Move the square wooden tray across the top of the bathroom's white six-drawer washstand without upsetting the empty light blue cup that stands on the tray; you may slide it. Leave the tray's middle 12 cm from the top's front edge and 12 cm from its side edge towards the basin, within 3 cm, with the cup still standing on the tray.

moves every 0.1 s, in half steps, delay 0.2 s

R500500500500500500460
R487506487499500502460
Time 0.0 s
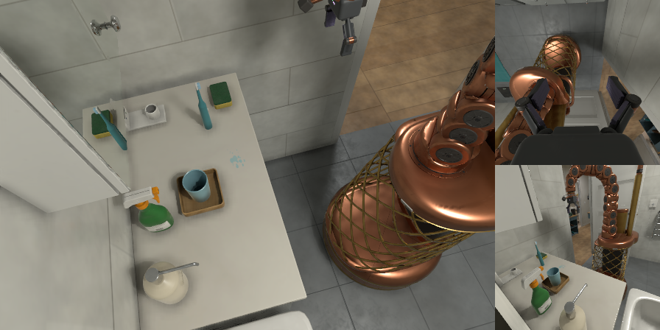C562 R545651419500600500475500597096e596576394

R466518467501500503460
R448532448500500504460
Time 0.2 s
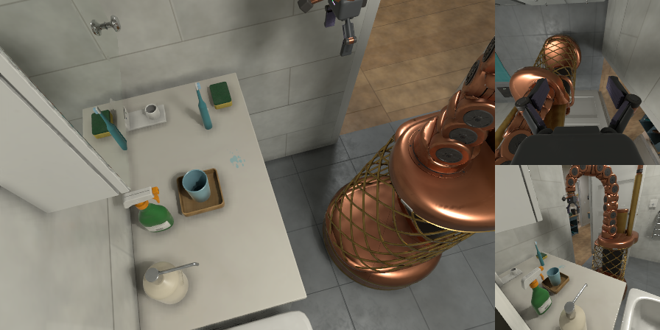C562 R544651419499600499475501597093e596577393

R436540436497500508460
R430544432496500510460
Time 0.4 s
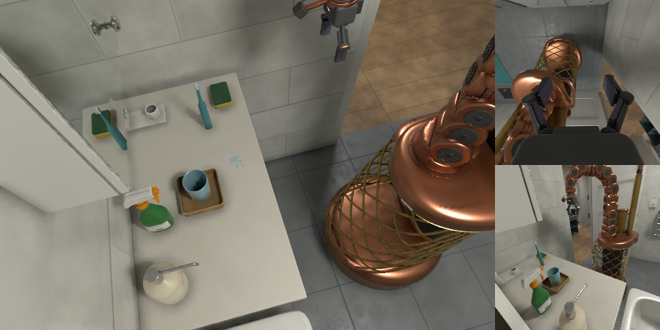C562 R539654413498600500475500597077e592578390

R429546429498500511460
R429548429497500512467
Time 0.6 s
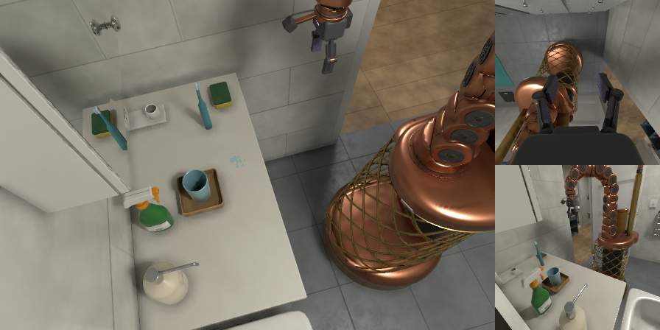C562 R532659406496600499475500597059e587580388

R433546430496500514500
R432544428495500516500
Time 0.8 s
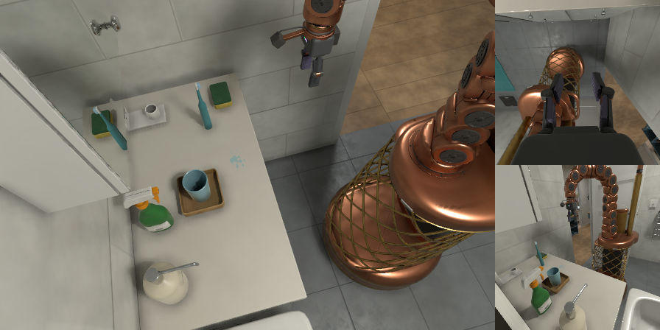C562 R524664399492600498475500597041e583582384

R430544427495500516500
R426544430495500516500
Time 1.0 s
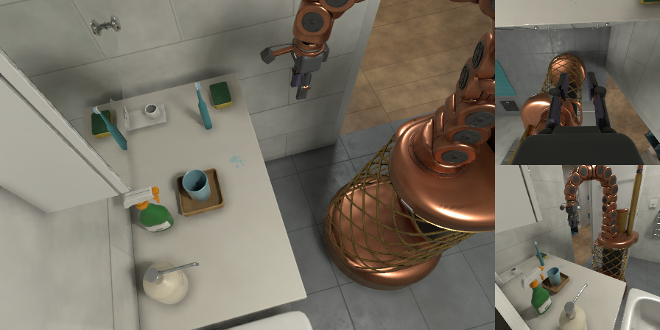C562 R517669392488599497475500597026e579584381

R425546431495500516500
R425548431495500516500
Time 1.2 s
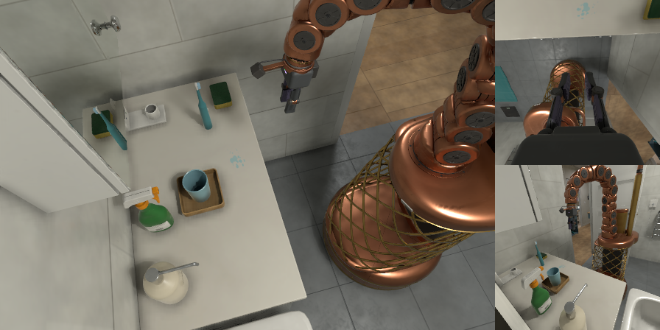C562 R510673385483599496475500597026e574587378

R426548434497500517500
R428550434498500515500
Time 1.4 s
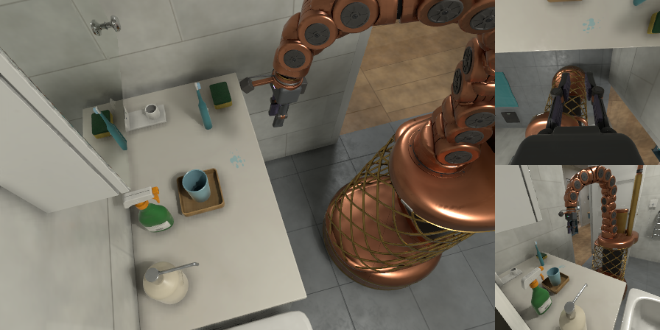C562 R502678377479598494475501597026e568591374

R430554432496500514500
R432554431496500514500
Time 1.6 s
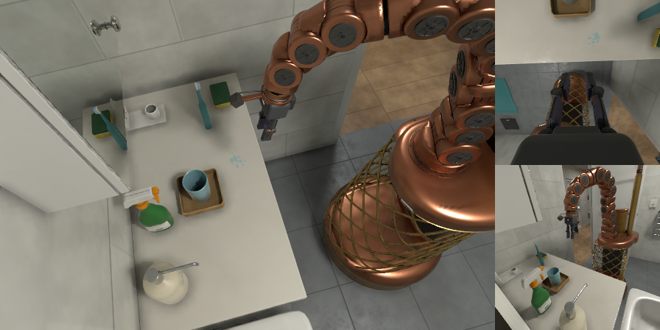C562 R494683371475597494475500597026e563594371

R433554434496500514500
R434556437496500510500
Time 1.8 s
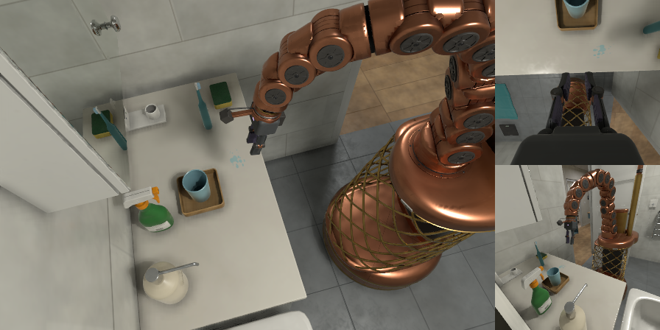C562 R487689364471595492475500597026e557599367

R433558441496500510500
R440564448
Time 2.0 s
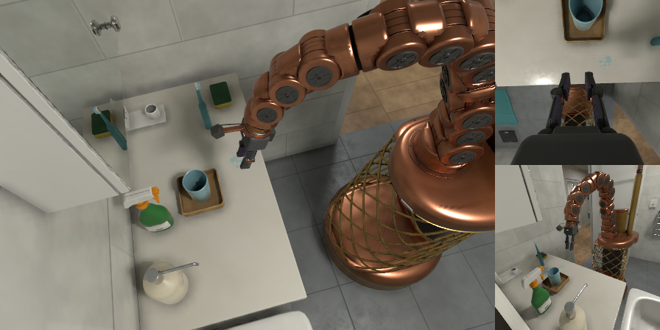C562 R480695357468594492475500597026e551604363

R450560456
R460552470
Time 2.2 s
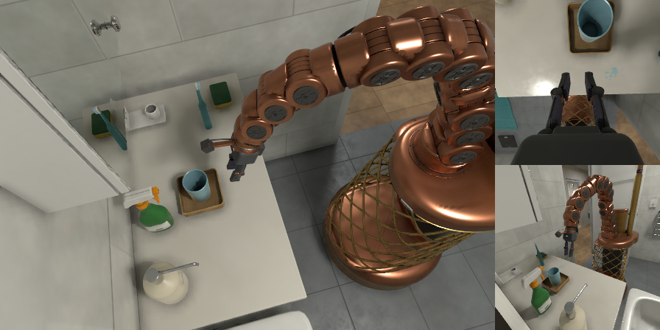C562 R474701351467594491475500597026e545609359

R471540482500500504500
R485528490
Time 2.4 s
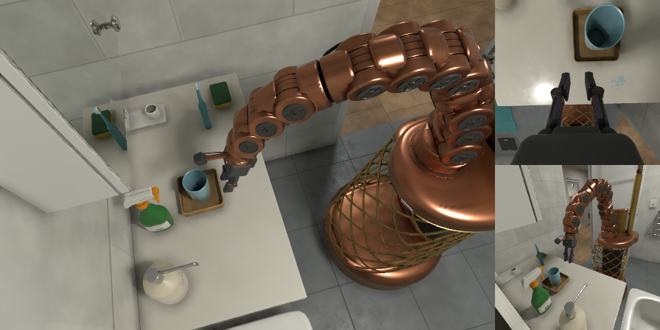C562 R469707347467594491475500597026e540614357

hold
hold
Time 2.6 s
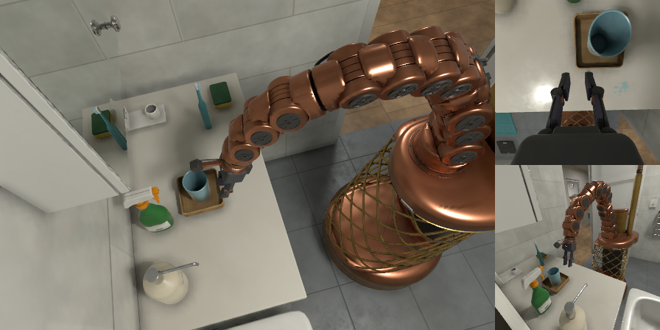C562 R467710346466594491475500597026e538617356

hold
hold
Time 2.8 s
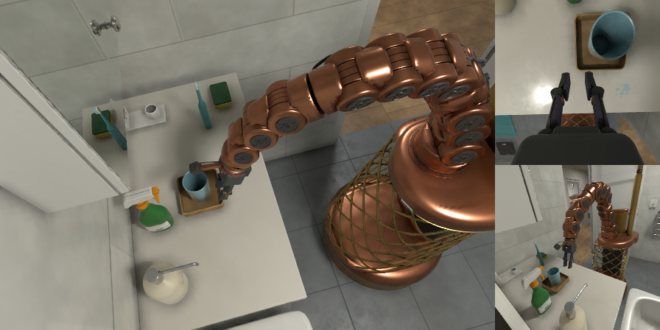C562 R467710346465593491475500597026e538617356

R493524493
R484550485
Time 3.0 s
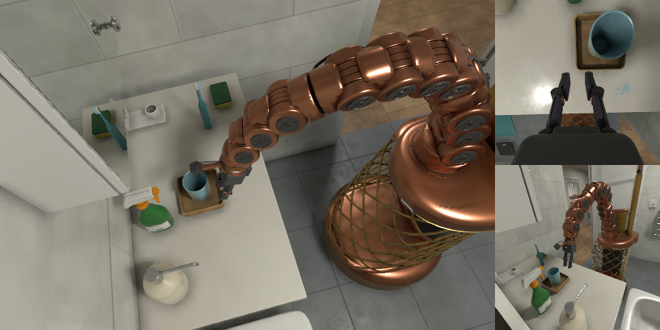C562 R467710346465593491475500597026e538617356

R475572484
R471576489
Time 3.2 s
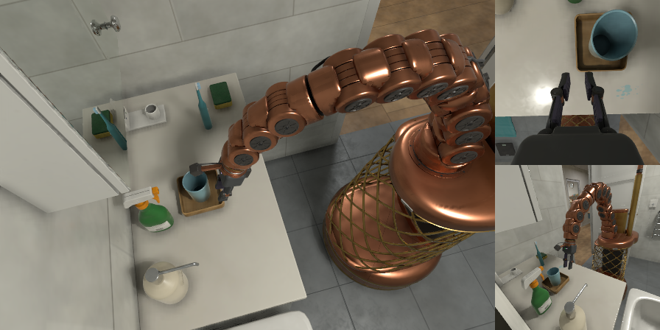C562 R466715345466594491475500597026e536621355

R474572493499502502500
R477556495
